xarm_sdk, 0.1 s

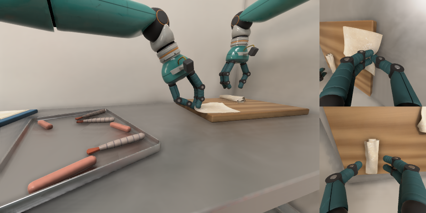R 595 -488 936, 0 0 -100, 10 100 0, 48, tips 0 -34 145, 12 32 147, -12 32 147. L 507 -240 885, -5 -50 -87, 8 86 -50, 0, tips 0 3 145, 12 -6 146, -12 -7 147. Base. Head -18 12. Camera 183 -29 957, 93 -30 -21, -31 -95 0
right.set_servo_cartesian([594.8, -488.1, 936.3, 179.8, 0.2, 174.3])
right.set_gripper_position(325)
right.move_thumb(0.0, -33.5, 145.3)
right.move_index(11.5, 31.6, 146.6)
right.move_middle(-11.5, 31.9, 146.7)
left.set_servo_cartesian([506.6, -240.4, 885.2, -150.1, 0.1, 174.5])
left.set_gripper_position(0)
left.move_thumb(0.0, 3.4, 144.8)
left.move_index(11.5, -6.2, 146.3)
left.move_middle(-11.5, -7.5, 146.9)
base.move(0.0, 0.0, 0.0)
head.move(-17.9, 12.0)

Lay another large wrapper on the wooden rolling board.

right.move_thumb(0.0, -32.9, 144.9)
right.move_index(11.5, 31.3, 146.2)
right.move_middle(-11.5, 31.7, 146.6)
left.set_servo_cartesian([506.5, -240.5, 885.2, -150.1, 0.1, 174.5])
left.set_gripper_position(58)
left.move_thumb(0.0, 15.4, 145.2)
left.move_index(11.5, -15.8, 146.8)
left.move_middle(-11.5, -15.5, 146.3)
base.move(0.1, -0.1, 0.0)
